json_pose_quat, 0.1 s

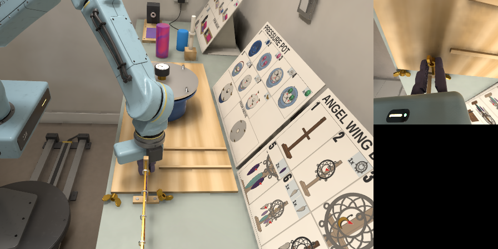R 556 -241 34, 0 0 -100, 93 37 0, 14. Base. Camera 565 -737 549, 11 79 -60, 99 -8 8
{"arm": {"position": [0.556, -0.241, 0.034], "rotation": [0.001, 0.563, 0.827, 0.001], "gripper": 0.014}, "base": [0.000, 0.000, 0.000]}

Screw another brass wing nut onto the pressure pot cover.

{"arm": {"position": [0.556, -0.239, 0.062], "rotation": [0.001, 0.562, 0.827, 0.001], "gripper": 0.000}}
